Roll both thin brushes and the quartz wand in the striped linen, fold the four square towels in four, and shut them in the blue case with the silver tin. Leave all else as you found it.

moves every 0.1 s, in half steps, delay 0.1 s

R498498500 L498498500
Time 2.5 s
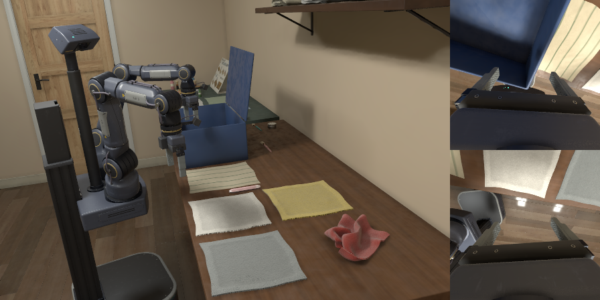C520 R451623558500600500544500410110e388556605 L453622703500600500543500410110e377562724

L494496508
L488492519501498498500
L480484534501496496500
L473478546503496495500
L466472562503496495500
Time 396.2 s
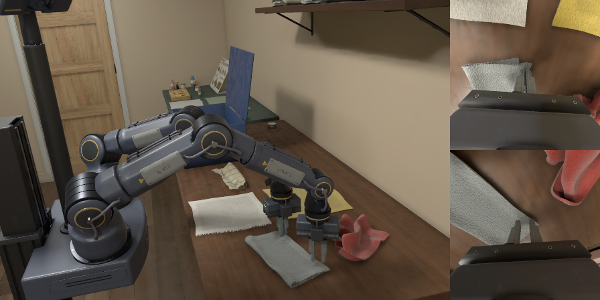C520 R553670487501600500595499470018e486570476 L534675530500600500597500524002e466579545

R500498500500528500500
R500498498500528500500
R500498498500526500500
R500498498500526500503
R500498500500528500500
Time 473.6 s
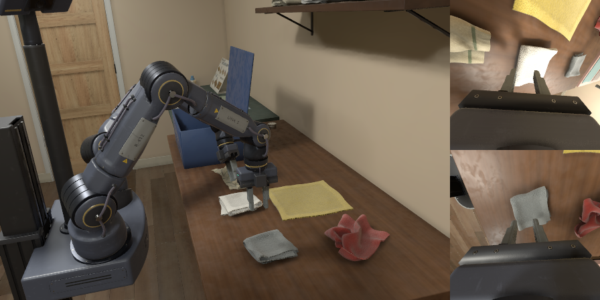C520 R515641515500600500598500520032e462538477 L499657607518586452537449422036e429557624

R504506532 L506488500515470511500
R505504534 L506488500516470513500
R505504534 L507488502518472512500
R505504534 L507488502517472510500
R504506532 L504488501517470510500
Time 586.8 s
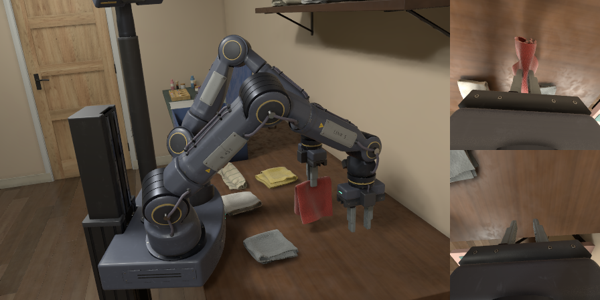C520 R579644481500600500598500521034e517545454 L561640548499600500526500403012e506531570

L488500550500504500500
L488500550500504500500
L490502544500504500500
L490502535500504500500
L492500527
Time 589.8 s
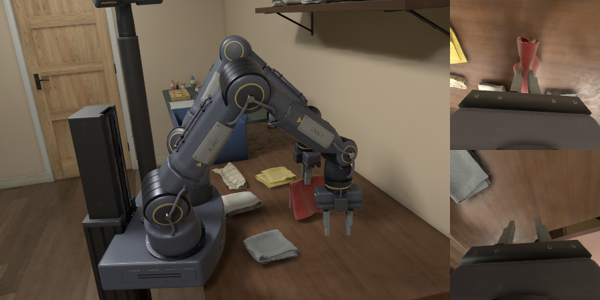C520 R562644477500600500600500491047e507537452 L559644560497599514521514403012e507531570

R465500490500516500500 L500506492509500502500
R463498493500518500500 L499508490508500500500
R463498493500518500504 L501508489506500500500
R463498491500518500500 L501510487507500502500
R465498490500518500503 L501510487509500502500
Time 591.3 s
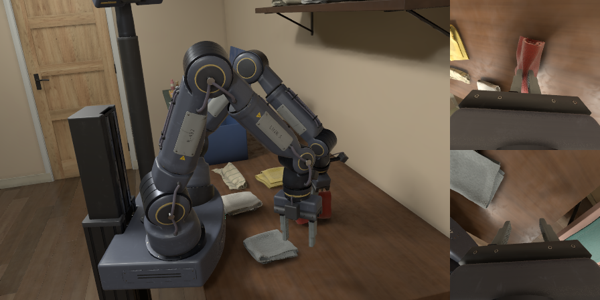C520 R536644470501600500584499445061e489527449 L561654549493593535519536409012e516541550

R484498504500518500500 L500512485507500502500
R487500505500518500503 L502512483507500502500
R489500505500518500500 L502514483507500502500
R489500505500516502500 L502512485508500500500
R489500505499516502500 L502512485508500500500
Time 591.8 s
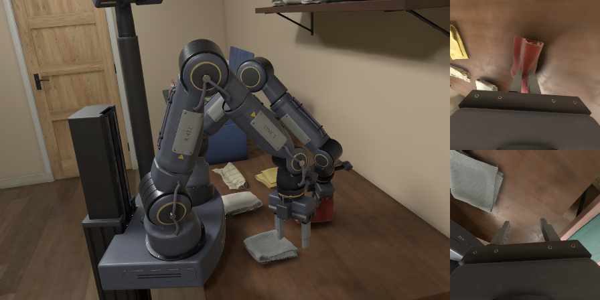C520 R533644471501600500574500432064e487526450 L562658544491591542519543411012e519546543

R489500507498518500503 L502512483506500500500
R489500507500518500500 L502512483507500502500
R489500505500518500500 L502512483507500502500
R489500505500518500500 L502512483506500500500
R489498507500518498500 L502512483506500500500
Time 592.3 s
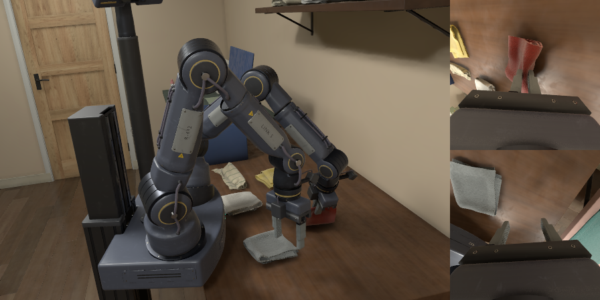C520 R530645472500600500562500421067e486525451 L563661540490587548518549415012e521551536

R489498507500518500500 L502510485506500500500
R489500507500518500504 L502512483507500502500
R489500505500518500500 L502512483507500502500
R489500505500516500505 L502512483506500500500
R489500507500516500500 L504510483506500500500
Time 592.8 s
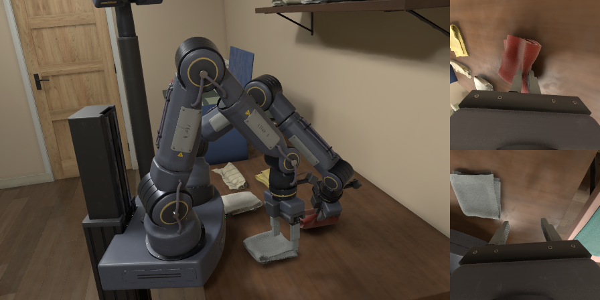C520 R528645474500600500548500412072e485524453 L564665535489584553518554418011e523558530

R489500507500518500500 L502510483504500501500
R487500507500518500500 L502512483504500501500
R487498507500518500503 L502512483504500501500
R489498505500518500500 L504510483
R491500504500516500500 L504510483502500501500
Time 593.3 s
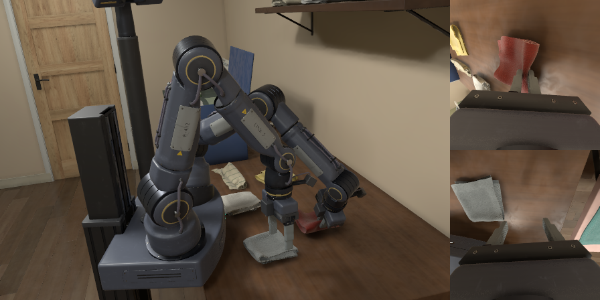C520 R526645475500600500533500406075e484524454 L565668530488582557517558420011e524564525

R491500506500516500500 L502510483
R491500506500514500500 L501508487
R493500504500510500500 L499504490
R495500503500506500500 L500502494
hold
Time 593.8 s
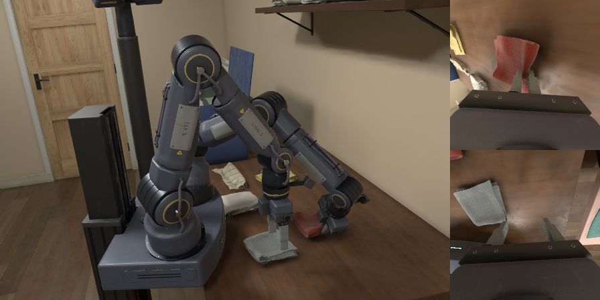C520 R524645476500600500522500402075e483523455 L566670526487581557517559421011e524568522

R496498501 L500500500
hold
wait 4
R499498504 L499498502
hold
hold
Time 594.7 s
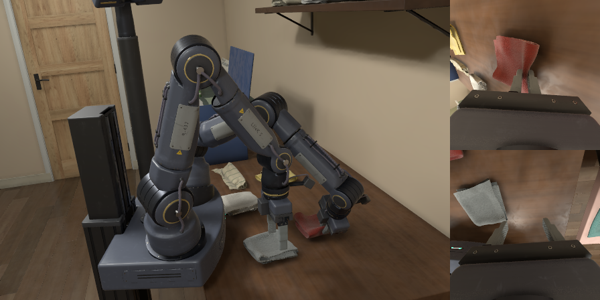C520 R524645476499600500521500402075e483523456 L566670526487581557517559421011e525569522

R499500502
hold
L499500502500500500515
L499498502500500500508
hold
hold
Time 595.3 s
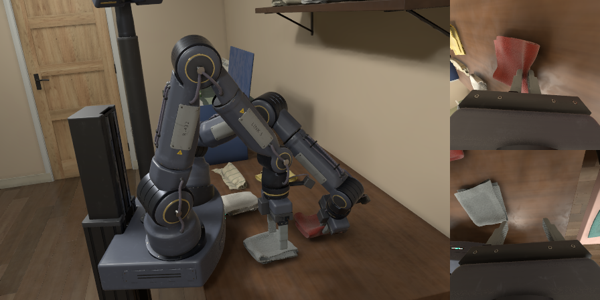C520 R524645477499600500521500402075e483523456 L566670526487581557517559421011e525569522

hold
hold
L498500500500500498512
hold
hold
hold
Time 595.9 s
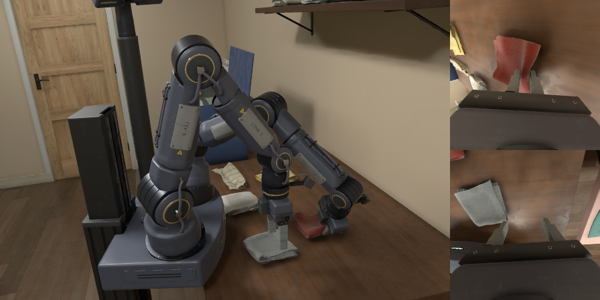C520 R524645477499600500521500402075e483523456 L566670526488581557517559421019e524569522

hold
hold
L499498502500500500512
hold
hold
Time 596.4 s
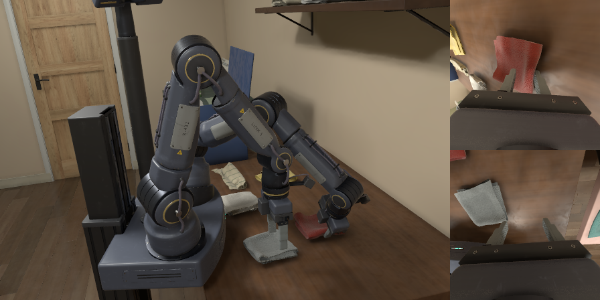C520 R524645477499600500521500402075e483523456 L566670526488581557517559421044e524569522

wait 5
R497498505500500498500 L499492496
R497498511 L499484490
R497500519 L501474481
R496504524 L503466479500500500506
R495506530 L505460480494500500500
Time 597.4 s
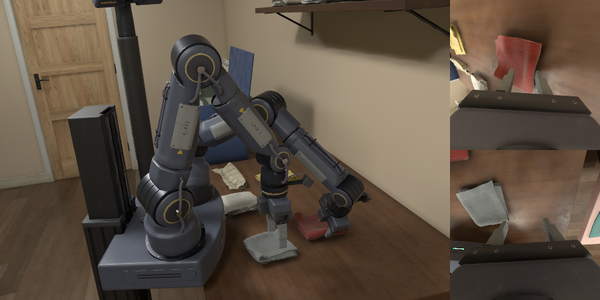C520 R524645479500600500521500402075e483523457 L566667524488581557517559421043e524568522

R494506534 L503460489487500499500
R495506538 L498470500483500496500
R495508536 L495480512480500495503
R495508536 L496486516478500495500
R495510536 L496486517478500495503
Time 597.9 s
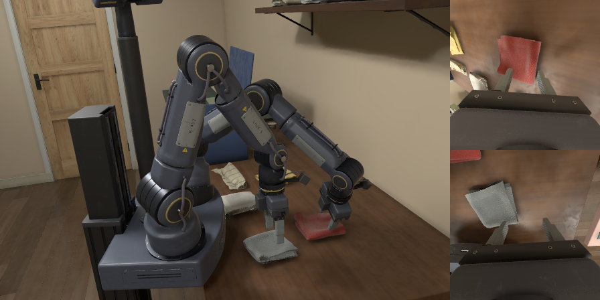C520 R523647487500600500521499402075e486524463 L567659522490587548518549415052e521559527

R495510536 L496486517478500495500
R496508534 L496486517478500495503
R497508536 L496486517478500495500
R495508536 L494486518478500495505
R493510537 L491488523478500495500
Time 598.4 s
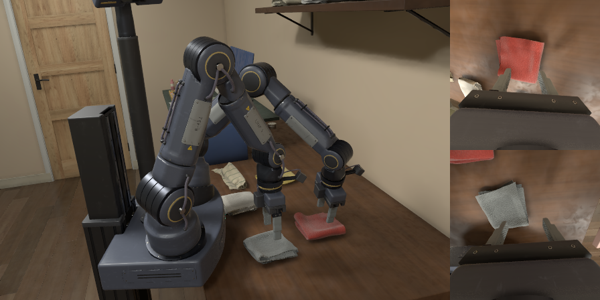C520 R522650496500600500521499402075e489525470 L567656526494595530520530407058e520548539

R495508536 L491492531478500495506
R496508534 L489498540478500495500
R496508532 L489502544478500495504
R495508530 L489502540482500494500
R496506526 L492502533484500496500
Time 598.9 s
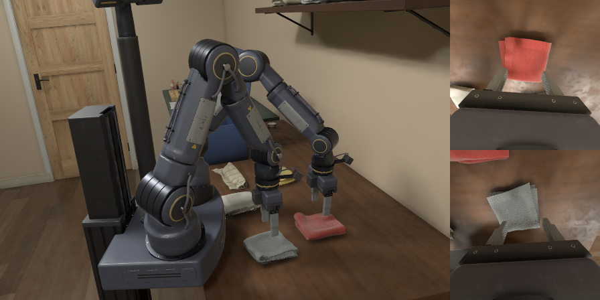C520 R521653505500600499521499402075e492527478 L565655535498599510520510403073e517541555

R497504519 L492500525489500499500
R497502513 L494500518491500498500
R497502505 L496500509
L497498505498500500505
hold
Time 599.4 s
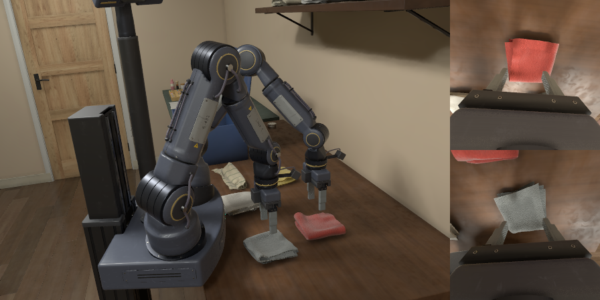C520 R521654510500600499521499402075e492528482 L564655541500600500521500402073e516539565

hold
R498498500 L498500499
L498500499502500500497
hold
hold
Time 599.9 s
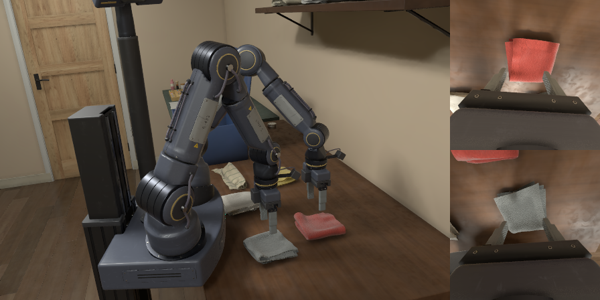C520 R521654510500600500521500402075e492528482 L563655541500600500520500402078e516539565

hold
hold
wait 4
R497500497
hold
hold
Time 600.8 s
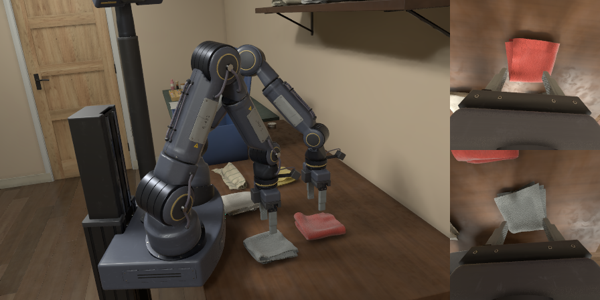C520 R521654510500600500521500402075e492528482 L563655541500600501520501402076e516539564

hold
R501498496 L497496503500504500500
R502496491502500500500 L494496508498508500503
R505496486 L488494511498514500500
R504496483504500501503 L486494516500520500496
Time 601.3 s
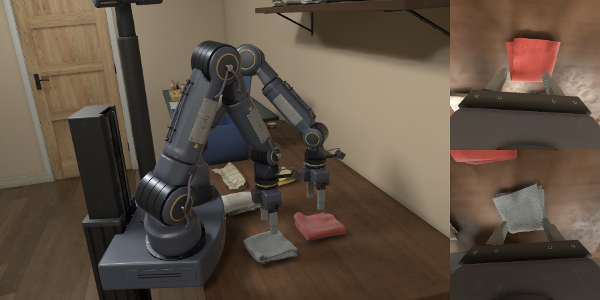C520 R522654509500600500521500402075e493528481 L563655542499600500517500401076e516538565

R507494478504500501500 L484490518500526498500
R510492475504500501496 L481490523500530498500
R510492475504500501500 L480488526500530500492
R510492473504500501491 L478488526500532502496
R510492473504500501500 L479488524500532500500
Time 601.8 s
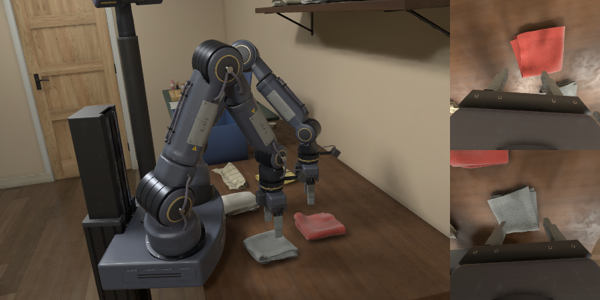C520 R524652503499600504521504402078e494527473 L559653548500600500492500400067e513536572

R510492473506500500495 L477490524500532500500
R510492473506500500500 L480490526500532500500
R510494473504500501500 L480490526500530500495
R512494472504500501500 L480488526500530500500
R512492472504500501496 L480488526500532500500
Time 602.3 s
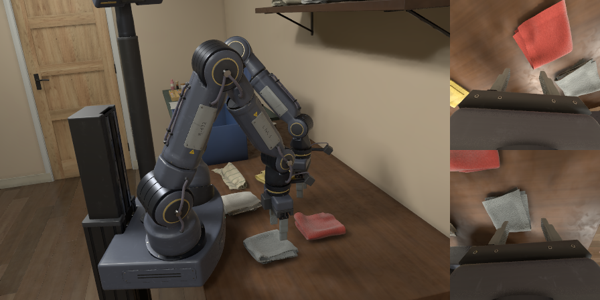C520 R527651495498600509521509403067e494527464 L554650555500600500463500407063e508533579

R510492475504500501500 L479490524500532500500
R510492475504500501500 L479490522500532500497
R512494474506500500500 L477492516501530498500
R514492476507500502497 L478494510501530496500
R517494479507500502507 L476496502501532496500
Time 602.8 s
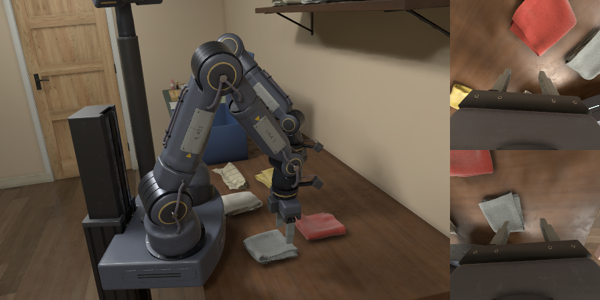C520 R531649489497599514521514403060e493527456 L548648560501600500438500421060e502531585

R520496482507500502500 L475498498502532493500
R526498489509500502500 L476498494502530491500
R528498495509500502497 L475498492502530493497
R528498503509500502507 L476498494502530493500
R529500507508502500500 L476500494502530491500
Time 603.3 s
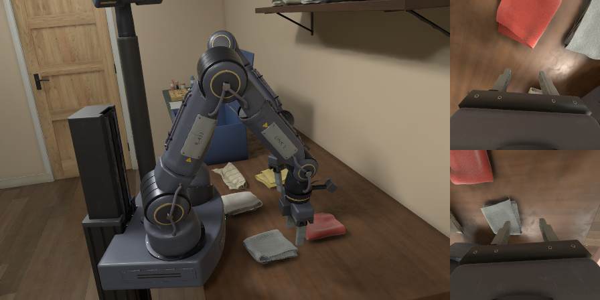C520 R537648485495598521521522405060e496530450 L542648560507600500419506442060e497529587

R527502510508502500500 L473500492502530491500
R526502512509500502505 L473498492502530493500
R528500512509500502500 L475498492502530493500
R528500512506500500500 L475498492502530493500
R527500510506500500500 L475500492502530491500
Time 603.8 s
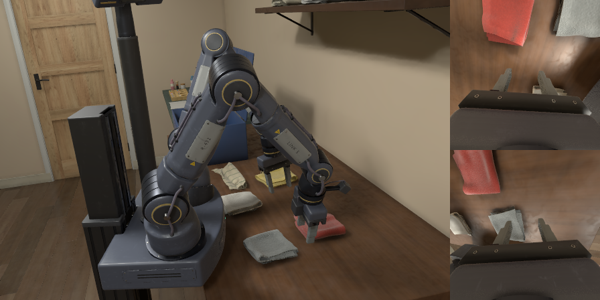C520 R545649488494596529520529406055e502534448 L536648558514599499407513467057e492527588

R528502512509500502500 L473500492502532491497
R528502512509500502500 L473498492502530493507
R528502512509500502497 L475498492502530493500
R528500512508500500500 L475500492502530491500
R525500510508500500500 L475500492502530491507
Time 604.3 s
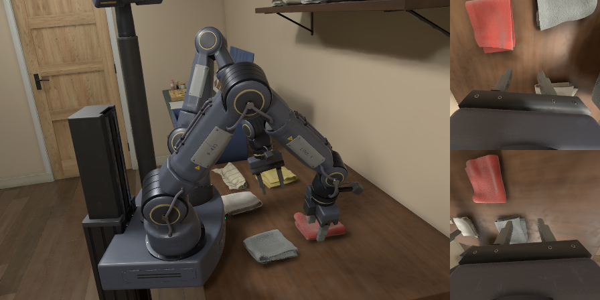C520 R553649491492593535519536409052e507538447 L530648556521598496402520494054e487525588

R528500512508500500500 L473498492502530493500
R528502512507500502500 L473498492502530493500
R528502512507500502500 L475500492502532493500
R526502514509500502503 L475500492502532491506
R523504517509500502500 L477500489500530492500
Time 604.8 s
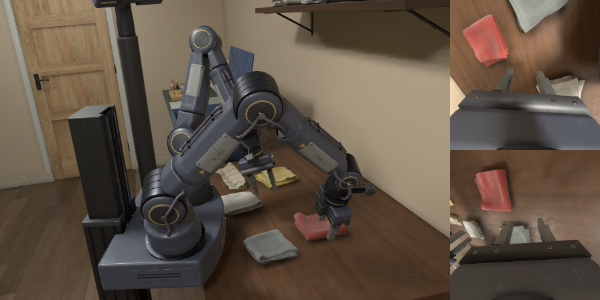C520 R560650494491590542519543412052e513543446 L524648554526596492406527522049e483524589

R520506522508500500497 L478502485498530492500
R517506525508500500500 L482506480498530492500
R513508526506500500500 L487512472496530491500
R511508526506500500500 L490514469494528491500e536512503
R507508527506500500500 L490514469492528492500e543520524
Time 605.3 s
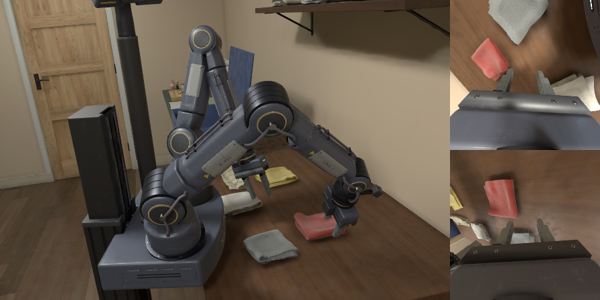C520 R565652500490587548519549415049e518549446 L520650549530594482418535546050e483524588

R503510528506502500500 L490514469492528492500e548528535
R501510529504502501500 L491514465491530490500e553534538
R501510529504500501500 L491514465489530490500
R502510531506500500503 L491514463489530490500
R502510531506500500500 L491514465489530490500e556552543
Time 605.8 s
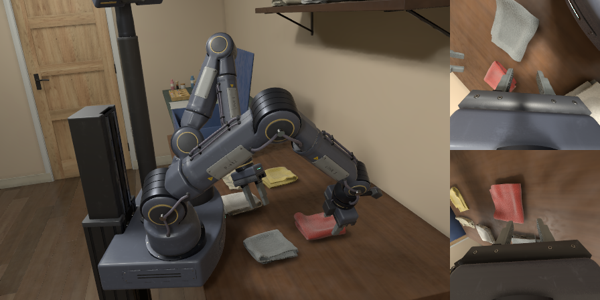C520 R567655507489585552518553417049e522553448 L517654540530590467435544562050e495531596

R501510529504500501500 L491514465491530490503e555558544
R501510529504500501500 L491514465491528490500e553564544
R502510531504500501503 L489514466491528490500e548566542
R503508526504500501496 L490512469492526492500e538560538
R501508520504500501500 L492510475494522493503e531554531
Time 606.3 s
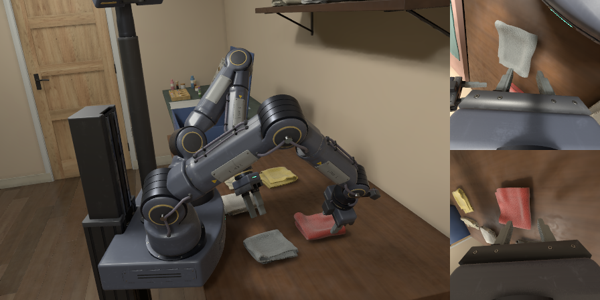C520 R568658515488582555517557419052e525557450 L515658531526584452457554572053e509546606

R500506515504500501500 L493508481495518495496e523544525
R499504511504500499505 L494506485495512497500e515532517
R498500507502500500500 L496502491498506499500e508518508
R499500502 L497500495500502498506
hold
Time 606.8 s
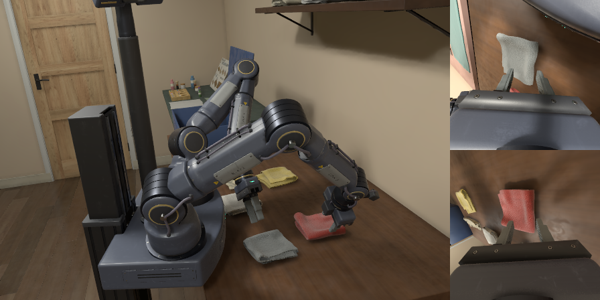C520 R568659519488581558517559421047e527560451 L514659527523581446467558574049e515557612

L498500500500500500500
R498498499
hold
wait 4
L497498497
hold
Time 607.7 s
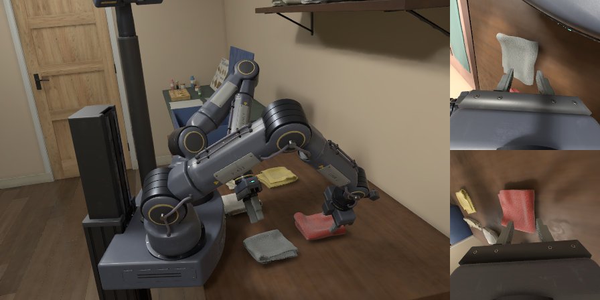C520 R568659519488581558517559421047e527560451 L514659527523581446468558574049e515557612

L498500499
hold
hold
R498502500 L500502498
R496508501 L500508498e508518508
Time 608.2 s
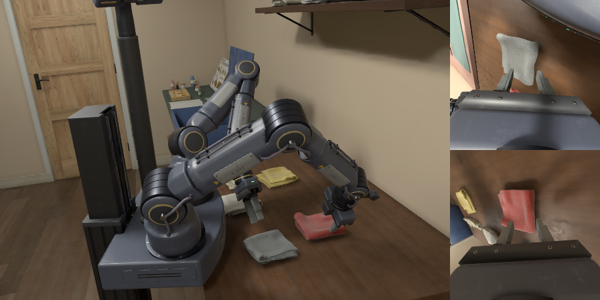C520 R568659519488581558517559421047e527560451 L514660527523581446468558574049e516557612

R497512503 L500514498e514534513
R495516503 L500518498e517542516
R496522507 L503522495e521552517
R494526510 L502526491500502498500e523564519
R495524514 L503526489e523566517
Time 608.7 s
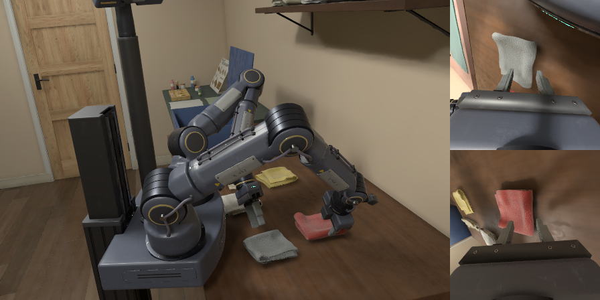C520 R568664520488581558517559421047e529562452 L515664526523581446468558574049e519566615

R493522514 L505524486e521564511
R493520514 L505520486e517554504
R495518512 L503516487e513546503
R496512509 L501512489e511532501
R497508505 L500508494e505524503
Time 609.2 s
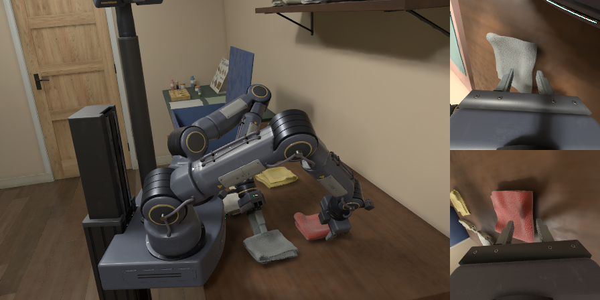C520 R567670524488581558517559421047e531566454 L516670523523581446469559575049e524582618

L499504496e502514501
R498500500 Le500506502
hold
hold
R498500499500500500496 L498500499500498500495
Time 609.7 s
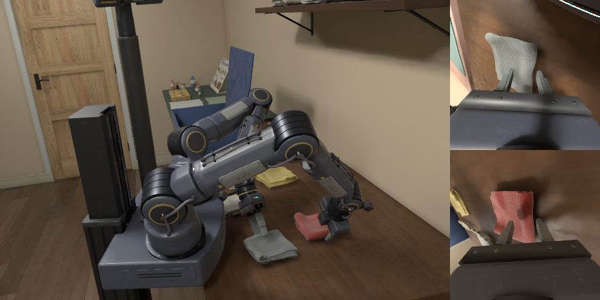C520 R567671524488581558517559421047e532567455 L516671522523581446469559575049e525585618

R496502501500500500492 L499502496500500500491e499514504
L499502496500500500500
R497502503 L499502496500500500493
R499502502 L499502496
R499504502500500500496
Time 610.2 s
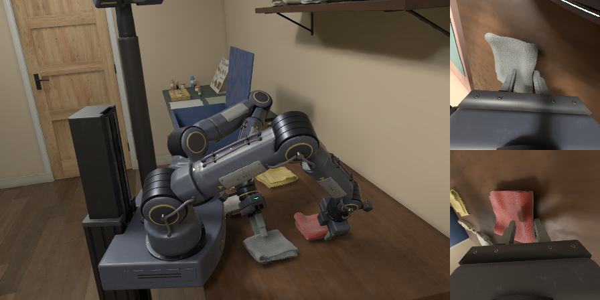C520 R566671525488581558517559421039e532568455 L517672522523581446468559574036e525588619

L500502498
hold
hold
R498498499500500500496 L498498500500500500495
hold
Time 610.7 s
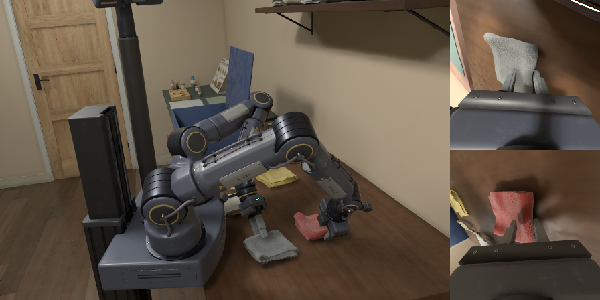C520 R566672525488581558517559421031e532568455 L517672522523581446468559574036e526589619

hold
L498500499500500500505
R498498500500500498494 L500500498500500500495
hold
hold
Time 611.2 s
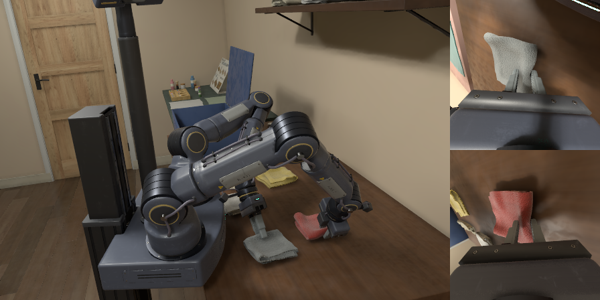C520 R566672525488581557517559421025e532568455 L517672522523581446468559574026e526588619

hold
R500500498500500500495 L498498499500500500494
hold
hold
hold
R498498500500500500495 L498500500500500500495
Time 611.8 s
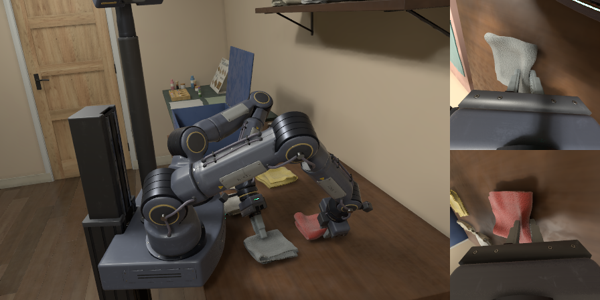C520 R566672525488581557517558421020e532568456 L517672521523581446468559574020e526588618

hold
hold
R498498499
R498498499500500500494 L498498499500500500494
hold
hold
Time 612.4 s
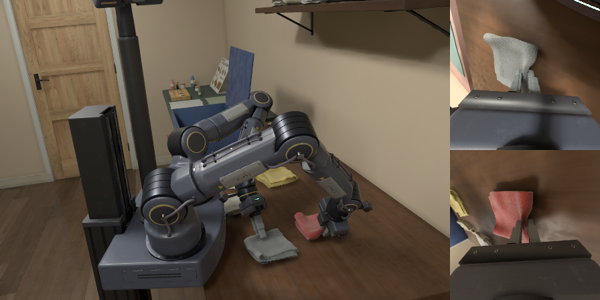C520 R566672525488581557517558421012e532568456 L517672522523581446468559574013e525588619

hold
R498500499500500500495 L498500499500500500495
hold
hold
hold
R498498500500500500496 L500500500502500500495
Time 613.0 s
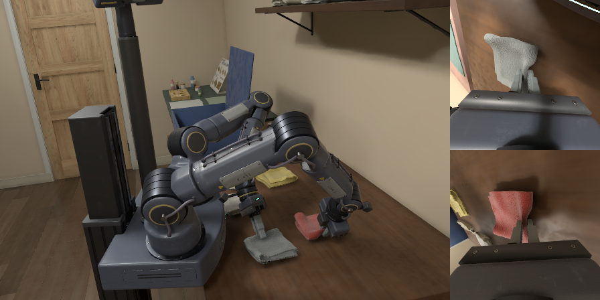C520 R566672525488581557517558421010e532568456 L517672522523581446468559574011e525588619

hold
hold
hold
L498498499500500498496
hold
L498500499500500500500
